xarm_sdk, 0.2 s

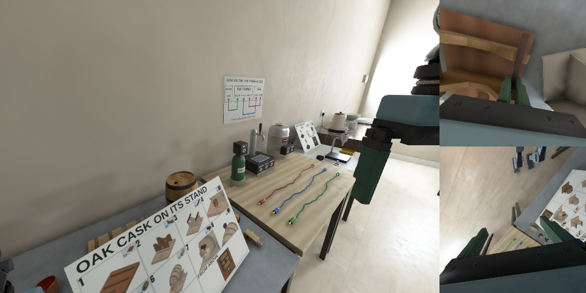R 355 -247 438, 0 0 -100, 0 100 0, 110. L 318 365 111, -1 -1 -100, 42 -91 0, 9. Base. Camera 182 0 565, 94 0 -34, 0 -100 0
right.set_servo_cartesian([354.6, -246.9, 437.6, 179.9, 0.1, -180.0])
right.set_gripper_position(850)
left.set_servo_cartesian([318.4, 364.5, 110.6, 179.9, 0.6, 24.8])
left.set_gripper_position(69)
base.move(0.0, 0.0, 0.0)

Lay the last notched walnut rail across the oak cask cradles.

right.set_servo_cartesian([354.5, -246.9, 437.6, 179.9, 0.1, -180.0])
left.set_servo_cartesian([316.9, 363.9, 105.7, 179.9, 0.5, 24.8])
left.set_gripper_position(0)
base.move(0.1, -0.1, 0.0)
